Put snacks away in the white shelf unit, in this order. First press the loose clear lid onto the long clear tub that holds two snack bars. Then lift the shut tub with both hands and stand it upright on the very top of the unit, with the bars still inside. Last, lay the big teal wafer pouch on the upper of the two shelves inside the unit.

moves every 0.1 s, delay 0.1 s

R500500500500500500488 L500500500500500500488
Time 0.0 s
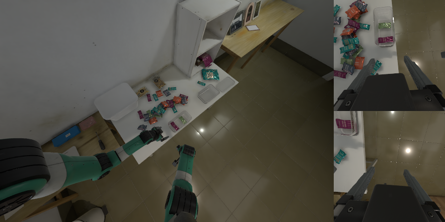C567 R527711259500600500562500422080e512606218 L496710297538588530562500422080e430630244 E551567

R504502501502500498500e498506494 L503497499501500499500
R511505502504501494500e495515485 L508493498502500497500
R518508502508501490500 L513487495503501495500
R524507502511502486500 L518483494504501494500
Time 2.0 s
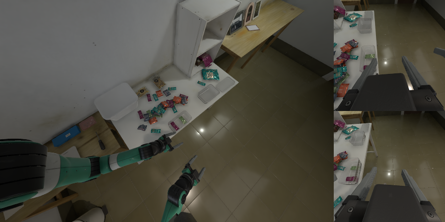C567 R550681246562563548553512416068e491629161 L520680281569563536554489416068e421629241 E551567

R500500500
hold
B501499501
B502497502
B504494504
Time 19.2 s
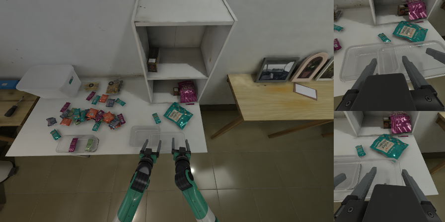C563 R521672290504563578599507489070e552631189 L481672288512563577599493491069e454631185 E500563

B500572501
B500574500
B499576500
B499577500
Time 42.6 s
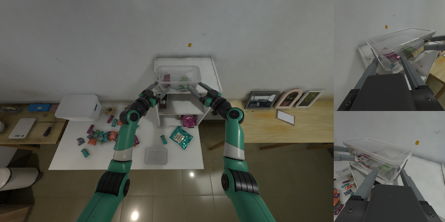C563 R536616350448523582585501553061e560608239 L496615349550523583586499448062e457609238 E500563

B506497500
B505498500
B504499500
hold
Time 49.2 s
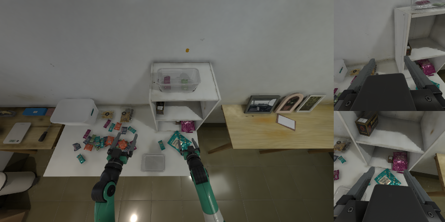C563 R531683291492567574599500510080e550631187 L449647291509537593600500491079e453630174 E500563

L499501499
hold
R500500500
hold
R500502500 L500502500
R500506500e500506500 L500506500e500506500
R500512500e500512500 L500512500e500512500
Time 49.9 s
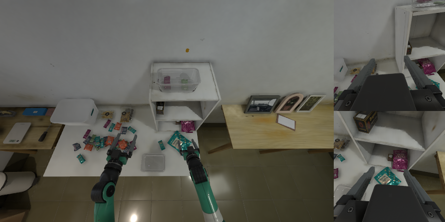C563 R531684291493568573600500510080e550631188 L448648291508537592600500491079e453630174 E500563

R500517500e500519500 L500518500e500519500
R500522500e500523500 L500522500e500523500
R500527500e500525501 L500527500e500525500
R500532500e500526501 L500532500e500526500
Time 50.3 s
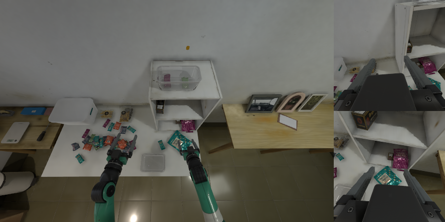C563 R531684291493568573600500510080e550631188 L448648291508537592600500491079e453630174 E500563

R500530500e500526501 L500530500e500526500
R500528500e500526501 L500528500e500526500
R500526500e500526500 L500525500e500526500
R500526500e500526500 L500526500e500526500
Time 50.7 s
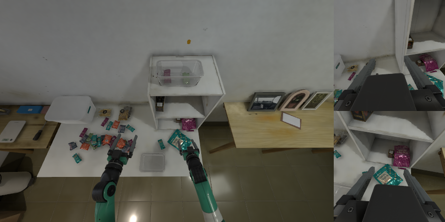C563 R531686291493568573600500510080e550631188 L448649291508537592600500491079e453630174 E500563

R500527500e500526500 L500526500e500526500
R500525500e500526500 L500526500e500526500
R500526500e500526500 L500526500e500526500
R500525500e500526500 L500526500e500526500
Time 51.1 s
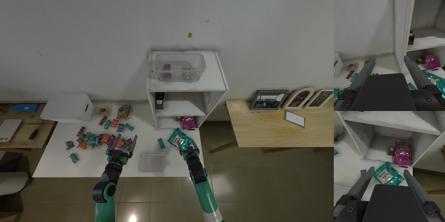C563 R531686291493568573600500510080e550631188 L448649291508537592600500491079e453630174 E500563

R500526500e500526500 L500525500e500526500
R500526500e500526500 L500526500e500526500
R500526500e500526500 L500525500e500526500
R500527500e500526500 L500527500e500526500
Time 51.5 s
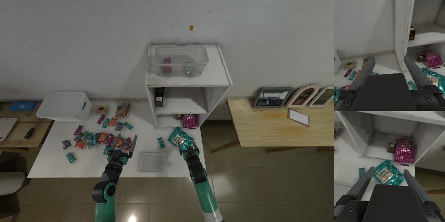C563 R531686291493568573600500510080e550631188 L448649291508537592600500491079e453630174 E500563

R500526500e500526500 L500526500e500526500
R500526500e500526500 L500527500e500526500
R500525500e500526500 L500525500e500526500
R500525500e500526500 L500525500e500526500
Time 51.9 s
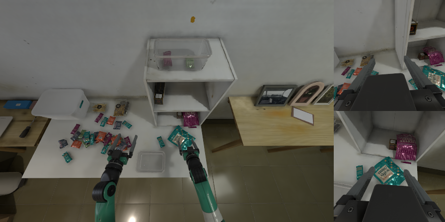C563 R531686291493568573600500510080e550631188 L448649291508537592600500491079e453630174 E500563

R500525500e500526500 L500525500e500526500
R500525500e500526500 L500525500e500526500
R500526500e500526500 L500526500e500526500
R500526500e500526500 L500525500e500526500
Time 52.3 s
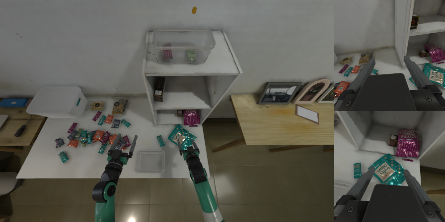C563 R531686291493568573600500510080e550631188 L448649291508537592600500491079e453630174 E500563

R500526500e500526500 L500526500e500526500
R500526500e500526500 L500526500e500526500
R500525500e500526500 L500525500e500526500
R500523500e500526499 L500523500e500526500
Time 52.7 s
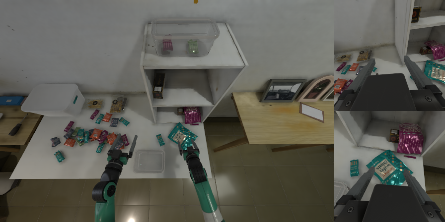C563 R531686291493568573600500510080e550631188 L448649291508537592600500491079e453630174 E500563

R500518500e500525499 L500518500e500525501
R500513500e500519499 L500513500e500519501
R500507500 L500507500
R500503500
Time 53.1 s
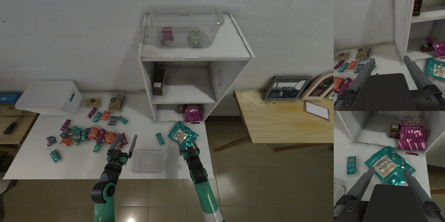C563 R531684291493568573600500510080e550631188 L448647291509537592600500491079e453630174 E500563

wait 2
L500501500
hold
R500501501
R500506508
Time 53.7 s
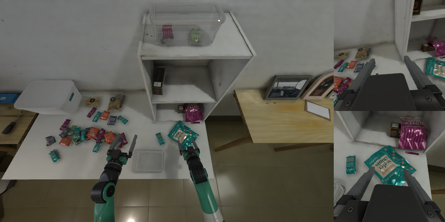C563 R531684291493568573600500510080e550631188 L448647291509537592600500491079e453630174 E500563

R499514518
R499521528
R499526534
R500525530
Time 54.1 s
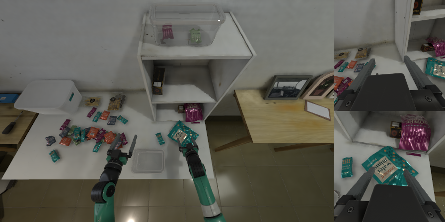C563 R531689297493568573600500510080e549630193 L448647291508537592600500491079e453630174 E500563

R500523523499500500500
R500519514
R500517508
R500515505
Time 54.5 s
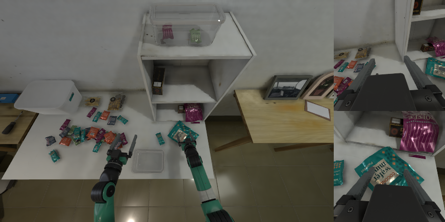C563 R531697305493568573600500510080e547628206 L448647291508537592600500491079e453630174 E500563

R500515503
R500515502
R500515501
R500515501
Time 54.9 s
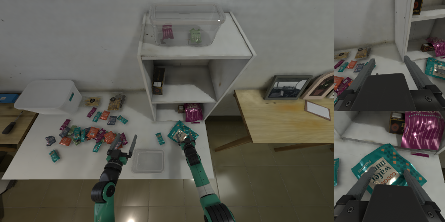C563 R531702306493568573599500510080e546626211 L448647291508537592600500491079e453630174 E500563

R500515500
R499512500
hold
R500505498
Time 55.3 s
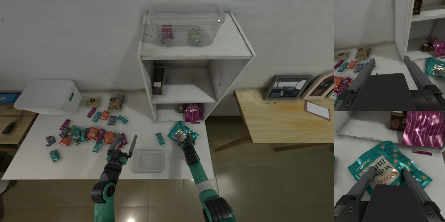C563 R531705307493568573599500510079e545624215 L448647291508537592600500491079e453630174 E500563

hold
hold
hold
R500504497499500500490
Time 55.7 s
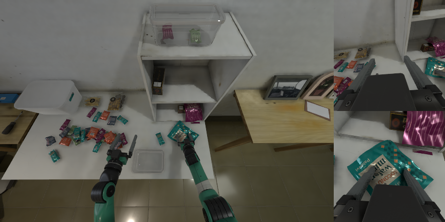C563 R531706307493568573600500510080e545624216 L448647291509537592600500491079e453630174 E500563

R500505496499500500490
R500505495499500500490
R501505495499500500490
R501504495499500500490
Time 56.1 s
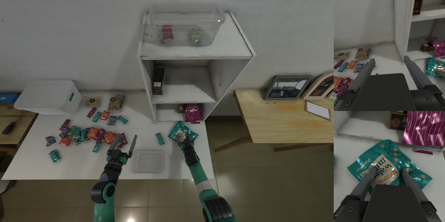C563 R531706306493568573600500510070e545624216 L448647291509537592600500491079e453630174 E500563

R501504495499500500490
R501504494498500500490
R500504494498500500490
R500504493498500500490
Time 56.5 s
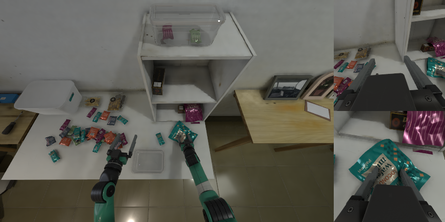C563 R531706306492568573599500510054e545625215 L448647291509537592600500491079e453630174 E500563

R500504494499500499490
R501504494499500499490
R501504494499500500490
R501504494498500500490
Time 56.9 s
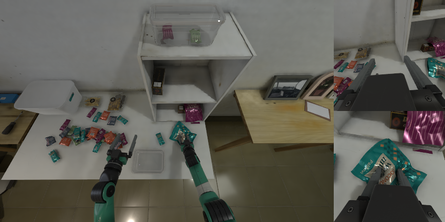C563 R531706305493568573599500510039e545625214 L448647291508537592600500491079e453630174 E500563

R501504494498500500490
R501504494498500499490
R500504495499500500490
R500504496499500500490
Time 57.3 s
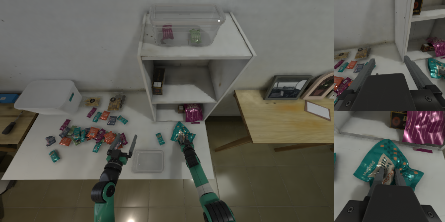C563 R531706304492568573599500510024e545625213 L448647291509537592600500491079e453630174 E500563

R500504496499500500490
R500504497498501500490
R500504497498500500491
R500504497498500500492
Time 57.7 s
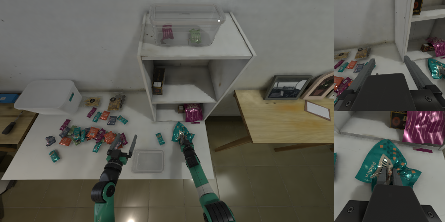C563 R531706304492568573600500510012e545626212 L448647291508537592600500491079e453630174 E500563

R500504496499500499494
R501505496499500499495
R501505496
R501505496498500500500
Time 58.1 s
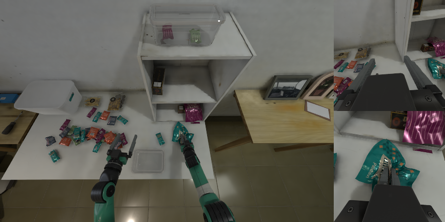C563 R531706304492567574599500510007e545626212 L448647291508537592600500491079e453630174 E500563

hold
hold
hold
hold
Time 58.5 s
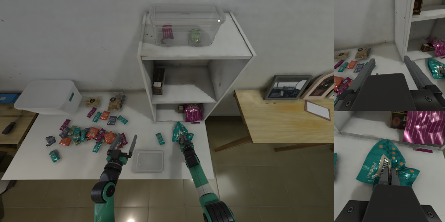C563 R531706304492568573599500510007e545626212 L448647291508537592600500491079e453630174 E500563

hold
R503494492498501499500
R503483487
R502471482
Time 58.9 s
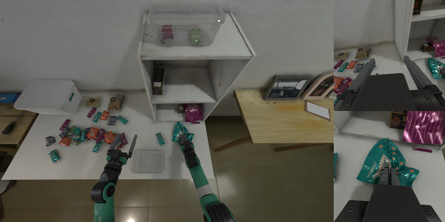C563 R531705303493568573600500510006e545626211 L448647291509537592600500491079e453630174 E500563

R500463483
R499459485
R499457487
R500454488503500500500
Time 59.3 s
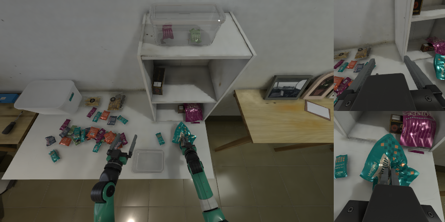C563 R531693297493569572600500509005e548630198 L448647291509537592600500491079e453630174 E500563

R500450491506500501500
R500443493510500501500
R500436496512500501500
R500430498514500501500
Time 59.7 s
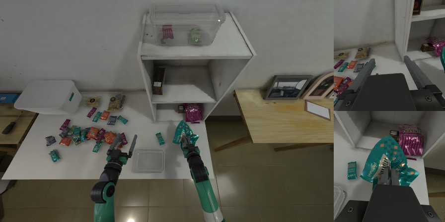C563 R531675294493564576600500509006e550631189 L448647291509537592600500491079e453630174 E500563

R501428500515500501500
R503428501516500502500
R504428503517501502500
R506428505518502501500
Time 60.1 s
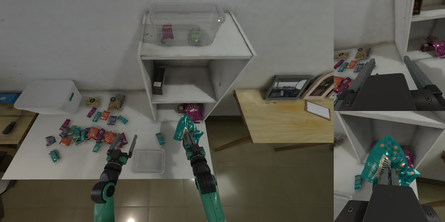C563 R532651294492551586600500509006e552631183 L448647291509537592600500491079e453630174 E500563

R507428508518503501500
R508430514519503501500
R508434522518503502500
R506449537
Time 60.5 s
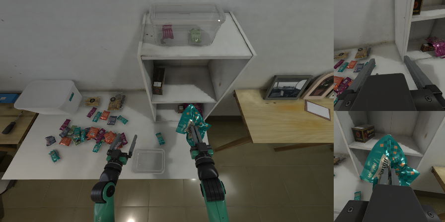C563 R534627297494532595600500506006e551631183 L448647291509537592600500491079e453630174 E500563

R504466550505501500500
R502483561499500500500
R501493566496500499500
R501499567496500500500
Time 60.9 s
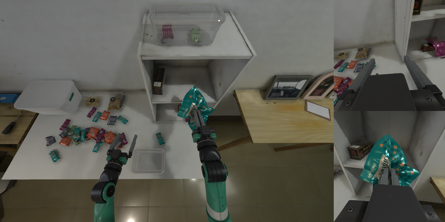C563 R535616314495525597600500505006e548630199 L448647291508537592600500491079e453630174 E500563

R500501567495500500500
R500503562494500500500
R500504557491500499500
R500507552489500499500
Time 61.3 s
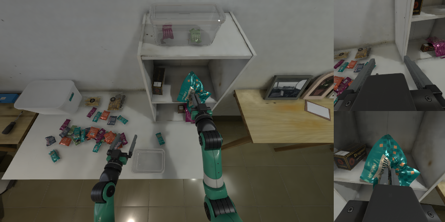C563 R535616336495531595600500505005e546622220 L448647291508537592600500491079e453630174 E500563

R500508550487500499500
R499510549487500500500
R500510547487500500500
R500513540487500500500
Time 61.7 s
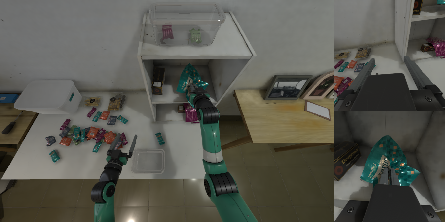C563 R536618354496544590600500505005e545610238 L448647291508537592600500491079e453630174 E500563

R500516531488500499500
R500521520490500499500
R500524511491500499500
R500523505493500500500
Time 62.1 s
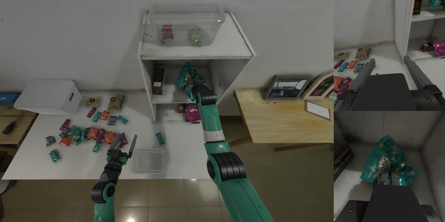C563 R536624364496555584600499505005e544592251 L448647291508537592600500491079e453630174 E500563

R500520504494500500490
R500517502495500500500e498455517
R500512499e498455516
Re499469510
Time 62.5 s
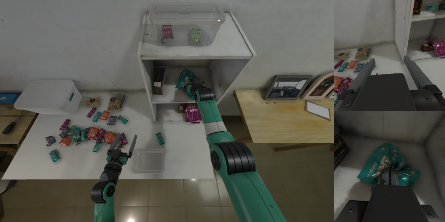C563 R536630366496560580600500505004e544580257 L448647291508537592600500491079e453630174 E500563

hold
hold
hold
hold
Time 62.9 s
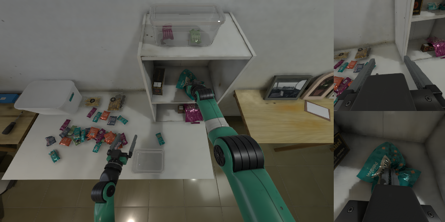C563 R536630366496560580600500505004e544572259 L448648291509537592600500491079e453630174 E500563

hold
hold
hold
hold
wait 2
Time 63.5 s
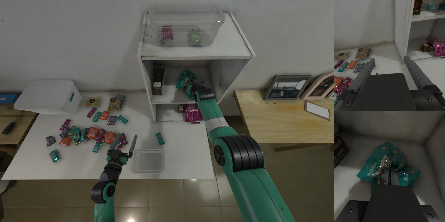C563 R536630366496560580600500505004e544572259 L448648291508537592600500491079e453630174 E500563

hold
hold
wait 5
R500503498499500500538
R500502499
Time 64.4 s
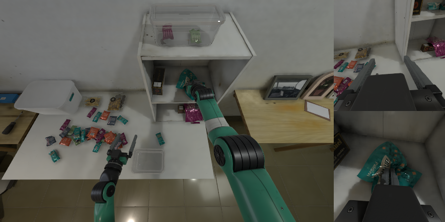C563 R536630366496560580600500505004e544572259 L448648291508537592600500491079e453630174 E500563

R500501499e500513498
R499500500e500519494
R499494499501500500500e501535489
R500490496503500500500
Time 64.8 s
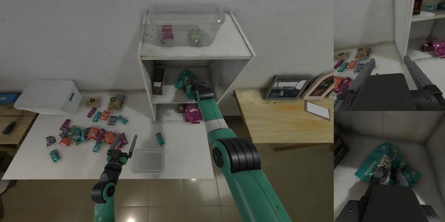C563 R536630366496561579600500505041e544575258 L448648291508537592600500491079e453630174 E500563

R501486491505500500500
R501483487506500501500
R500480486508500501500
R500477486510500501500
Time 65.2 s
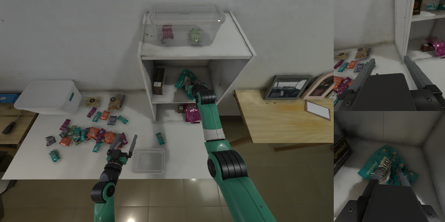C563 R536625363496557582600500505042e544590252 L448647291509537592600500491079e453630174 E500563

R501476486512500501500
R501477487512500501500
R501480489511500500500
hold
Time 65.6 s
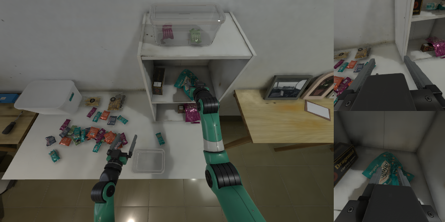C563 R536617358495546589600500505042e545602245 L448648291509537592600500491079e453630174 E500563

R500494497
hold
hold
hold
hold
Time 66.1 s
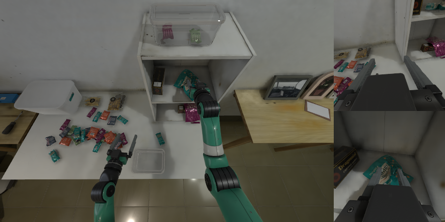C563 R536615357496542591600500505042e545605242 L448647291508537592600500491079e453630174 E500563

R500500498501500501500
R500498486503500501500
R500497471507500501500
R499497454510501500500
R499497443512501500500
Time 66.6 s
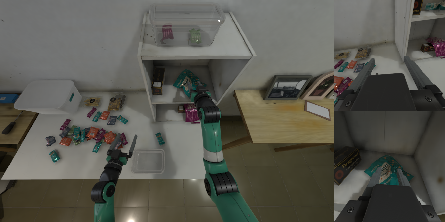C563 R536614351495538593600500505042e545609238 L448647291509537592600500491079e453630174 E500563

R499500437511500501500
R500503435509500501500
R500506436507500500500
R500507439506500500500
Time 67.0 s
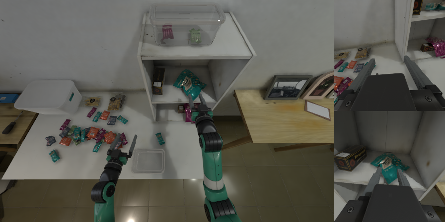C563 R536614330496526596600500504042e546623218 L448648291509537592600500491079e453630174 E500563

R500507449505500500500
R500506461
R500503478502500500500
hold
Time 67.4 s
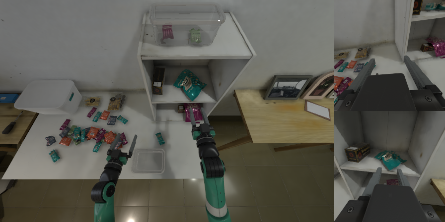C563 R536617313496521598600500504042e548629200 L448648291509537592600500491079e453630174 E500563

hold
R500500500
hold
hold
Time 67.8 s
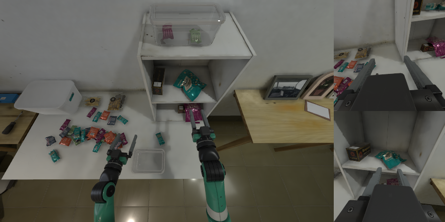C563 R536617312496521598600500504042e549630197 L448647291508537592600500491079e453630174 E500563

hold
hold
hold
hold
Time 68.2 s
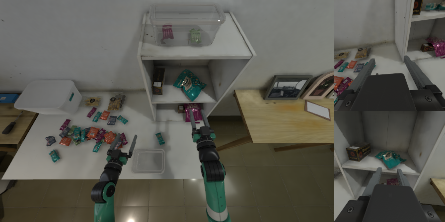C563 R536617312496521598600500504042e549630197 L448648291508537592600500491079e453630174 E500563

done
